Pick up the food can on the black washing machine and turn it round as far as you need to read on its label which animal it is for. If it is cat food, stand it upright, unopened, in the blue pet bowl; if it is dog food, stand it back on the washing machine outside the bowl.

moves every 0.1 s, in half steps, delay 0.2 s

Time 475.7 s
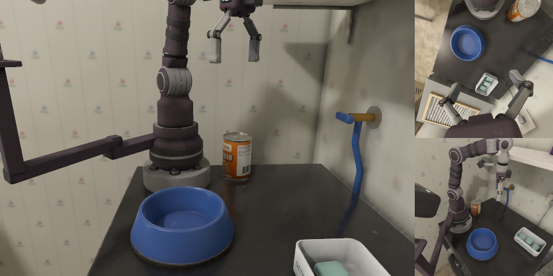C517 R512505367500600500566500575092e487471406

hold
R500506500
R499514503
R500522506
R501530508
R502536510
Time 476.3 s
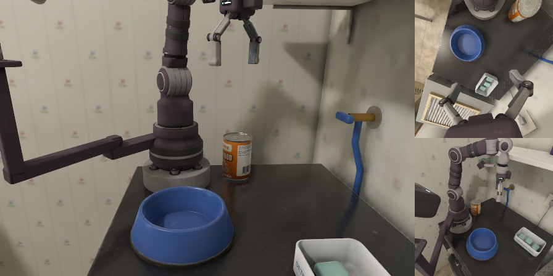C517 R512506367500600500566500575092e487471406

R502542512
R504546516
R504552522
R505554526
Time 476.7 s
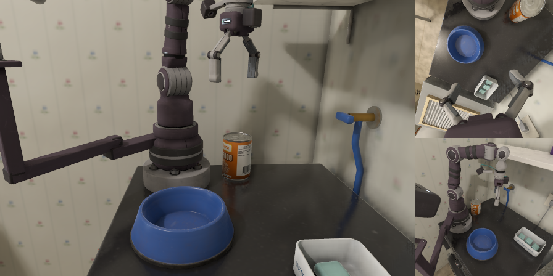C517 R512514369500600500566500575092e485470409

R507556530
R510556533
R513556540
R516552549
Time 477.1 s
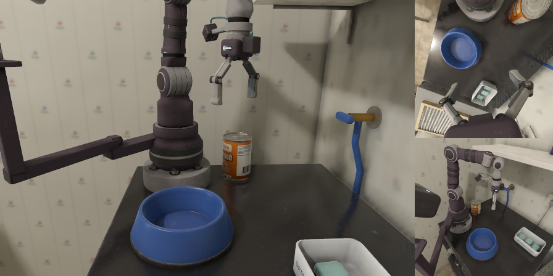C517 R513523373500600500566500575092e484470411

R518548555
R520542561
R519538563
R517534568
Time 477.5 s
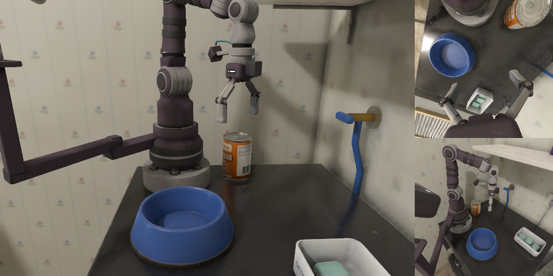C517 R516532382500600500566500575092e483469413

R516528571
R514522574
R514520574
R513518574
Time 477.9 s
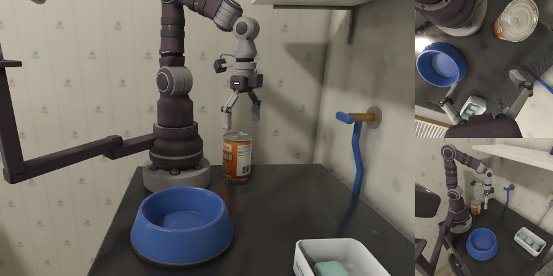C517 R519538394500600499566501575092e482469416

R511516571
R508514567
R506514562
R502514557
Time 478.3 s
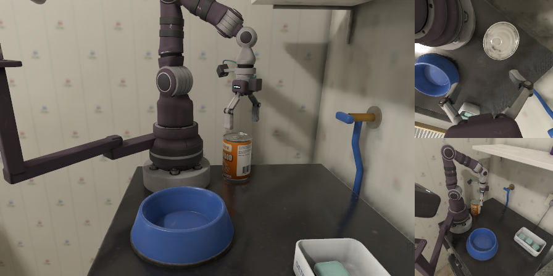C517 R521542408500600499566501575092e481469417

R500514551
R498514546
R497516539
R495516532
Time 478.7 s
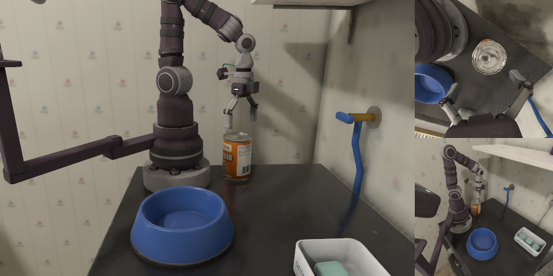C517 R521544418500600499566500575092e482469418

R496516523
R497512514
R498508507
hold
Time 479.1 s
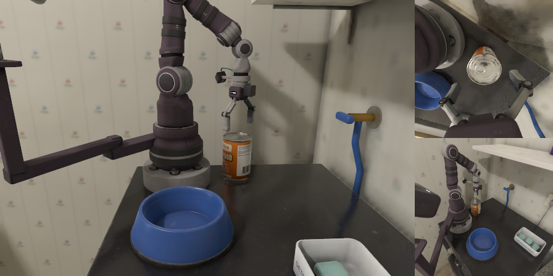C517 R520547423500600500566500575092e484469417

hold
hold
R500508500
R498516501
R498528501
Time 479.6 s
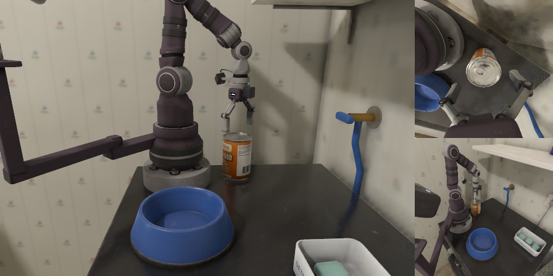C517 R520547423500600500566500575092e484470417

R500536500
R500542500
R500544500
R498538501
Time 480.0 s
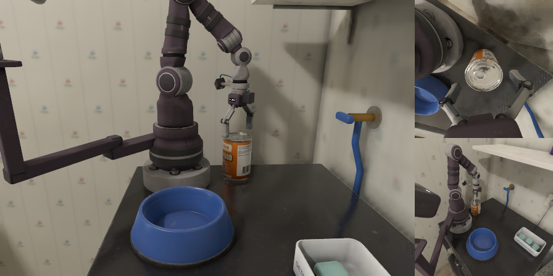C517 R520552423500600500566500575092e488470416

R498528501
R501516502
hold
R500502500
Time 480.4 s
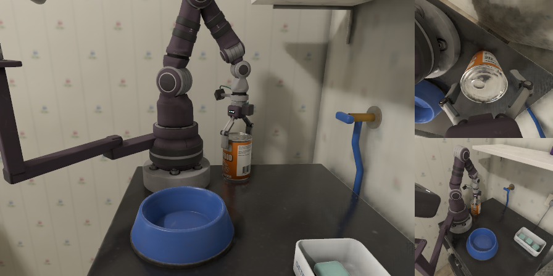C517 R520559423500600500566500575092e496472413

R500500500500500500460
R500500500500500500460
R500500500500500500460
R500500500500500500460
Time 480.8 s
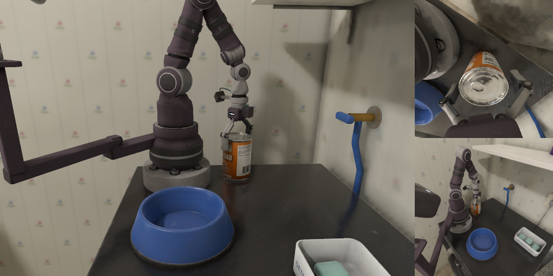C517 R520559423500600500566500575090e497472413

R500500500500500500460
R500500500500500500490
R500500500500500500490
R500500500500500500490
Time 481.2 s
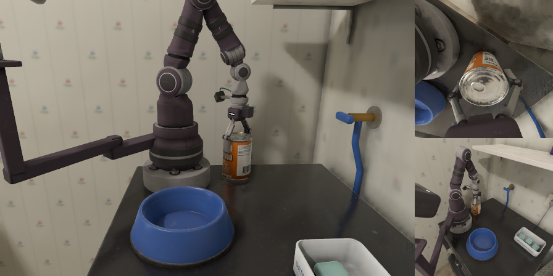C517 R520559423500600500566500575074e497472413

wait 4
R500494500
R500488500
R500482500
R501476497500498500500
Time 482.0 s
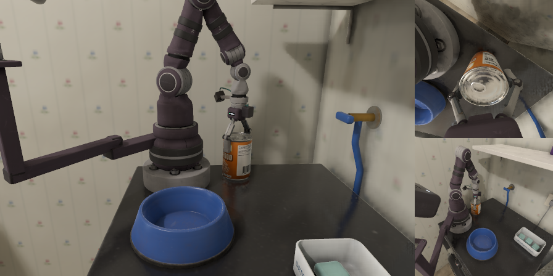C517 R520559423500600500566500575074e496472413

R502472495
R502464495500496500500
R503462490500492500500
R505460485500490500500
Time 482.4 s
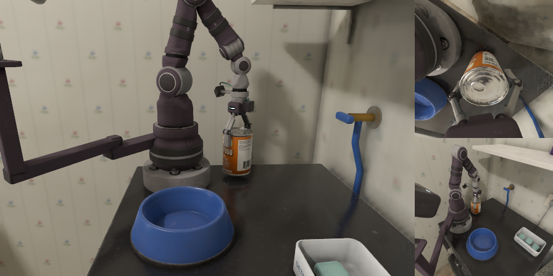C517 R520555423500600500566500575074e492471414

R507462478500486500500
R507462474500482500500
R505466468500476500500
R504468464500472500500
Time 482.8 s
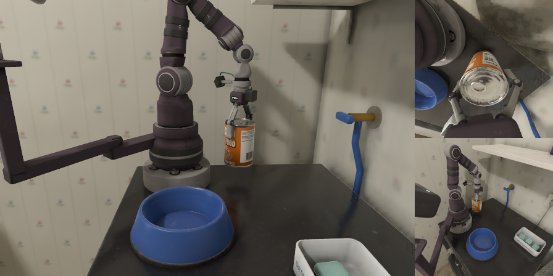C517 R521548420500600500560500580074e486470416

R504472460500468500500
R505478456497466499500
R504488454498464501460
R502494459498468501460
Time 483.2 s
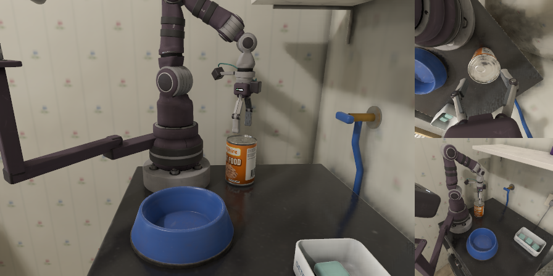C517 R522542412500600501543499590064e482469417

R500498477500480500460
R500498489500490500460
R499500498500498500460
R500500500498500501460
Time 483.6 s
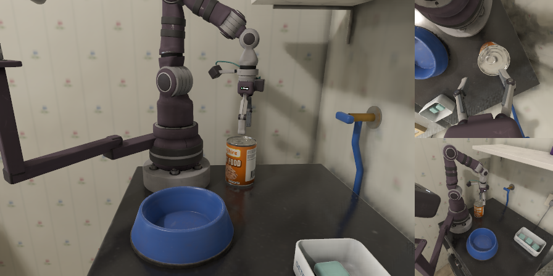C517 R522542407500600500530500595056e483469416

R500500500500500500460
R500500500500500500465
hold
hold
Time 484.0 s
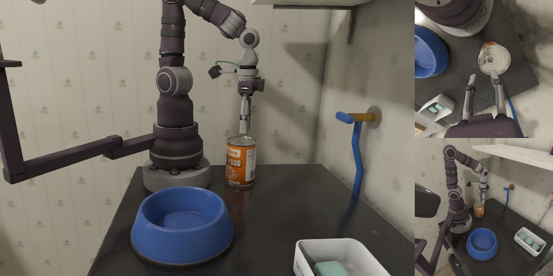C517 R523541407500600500529500596017e483469416

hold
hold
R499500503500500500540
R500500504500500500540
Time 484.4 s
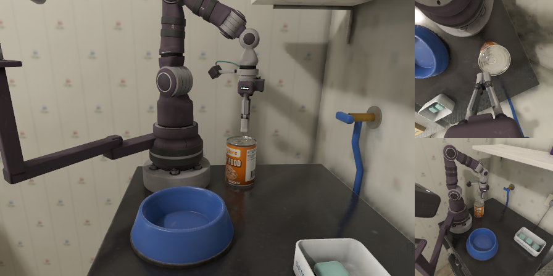C517 R522542407500600500529500596000e483469416

R499500509500500500540
R499502513500500500540
R497504516500500500540
R498506518500500500540
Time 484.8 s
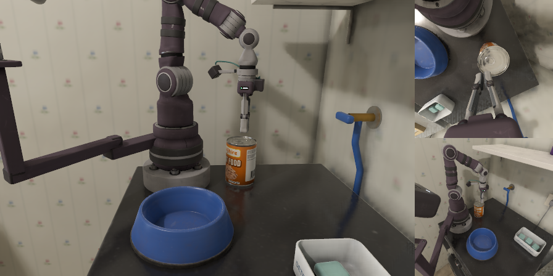C517 R522542408500600500529500596011e482469417

R499508520500500500540
R499510520500500500540
R499514520500500500540
R498518518500500500540
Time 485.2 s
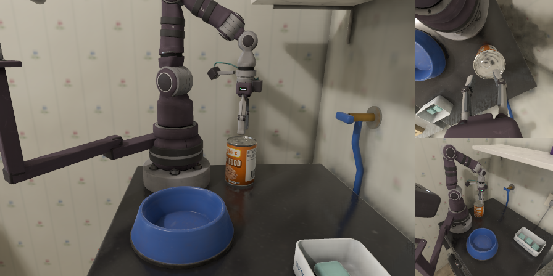C517 R522543412500600500529500596046e482469417

R499522515500500500537
R499526509
R500532506
R501536504
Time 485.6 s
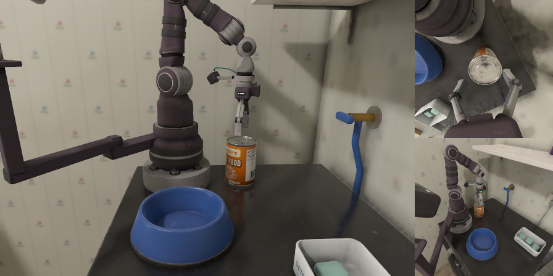C517 R522547414500600500529500596081e485470416

R501540502
R500540500
R500538500
R500536500
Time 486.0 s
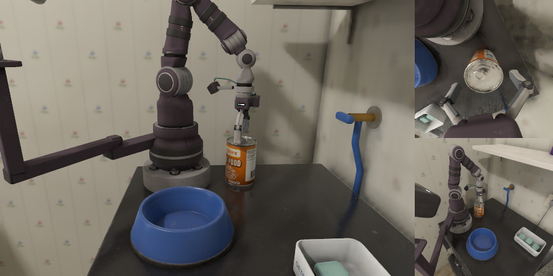C517 R522554415500600500529500596092e491470413

R500532500
R500528500
R500522500
R500516500
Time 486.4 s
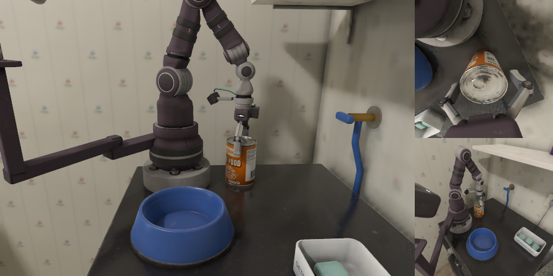C517 R522560415500600500529500596092e497472411

hold
hold
hold
R500500500500500500460
